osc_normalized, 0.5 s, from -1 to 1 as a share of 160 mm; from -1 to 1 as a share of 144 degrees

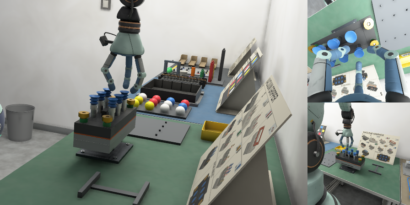R 422 13 181, 0 0 -100, 89 45 0, 49, tips 0 -33 146, 28 16 146, -28 16 146. Base. Camera 529 -1017 401, -2 97 -24, 99 4 10

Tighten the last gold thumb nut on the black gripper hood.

[-0.186, 0.035, 0.530, 0.000, 0.000, 0.000, 0.02, 0.000, 0.000, 0.000, 0.000, 0.000, 0.000, 0.000, 0.000, 0.000, 0.000, 0.000, 0.000]
